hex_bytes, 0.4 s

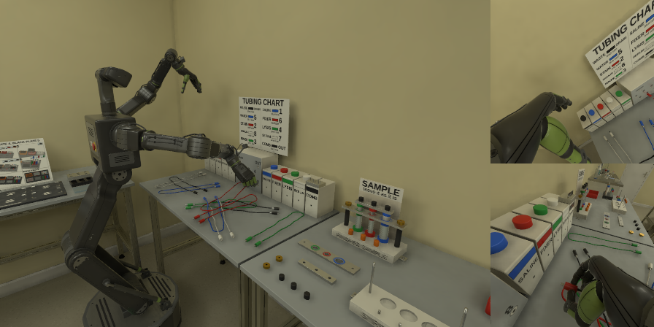R 30 506 1308, 27 89 37, 61 14 -78, 2, tips 17 34 106, 18 56 108, 7 45 63, -10 43 56, -22 42 51. L -324 37 1674, 0 100 0, -78 0 -62, 96, tips 15 12 123, 21 -106 124, 4 -106 125, -13 -107 122, -28 -104 102. Base. Camera 1445, 0 28 96, 100 1 0

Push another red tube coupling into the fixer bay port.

824B2B894ADE802933FFF7F87CF8177F382E8168008007F48008008007FC7FF7F280C8047FE800800800000800800800800800800800800800800800800800800800800800800
